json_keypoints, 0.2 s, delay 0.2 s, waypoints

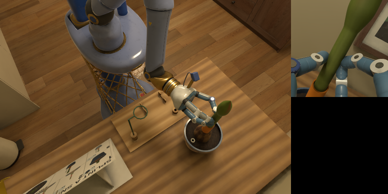R 643 51 275, 99 13 1, 13 -99 -7, 13, tips 0 -26 147, 11 4 141, -2 5 145. Base. Camera 700 -198 843, -38 21 -90, 58 82 -5
{"arm": {"points": [524.1, 35.3, 273.5, 640.8, 67.6, 276.4, 645.3, 35.1, 274.2], "thumb": [0.0, -26.5, 147.1], "index": [10.5, 4.4, 141.4], "middle": [-1.5, 5.2, 144.8]}, "base": [0.0, 0.0, 0.000]}

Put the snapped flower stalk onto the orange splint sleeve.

{"arm": {"points": [523.8, 36.1, 268.3, 641.4, 62.1, 270.8, 644.1, 42.3, 269.5], "thumb": [1.0, -3.3, 136.1], "index": [2.8, -5.6, 134.6], "middle": [1.7, -11.3, 139.0]}, "base": [0.2, 0.6, 0.000]}
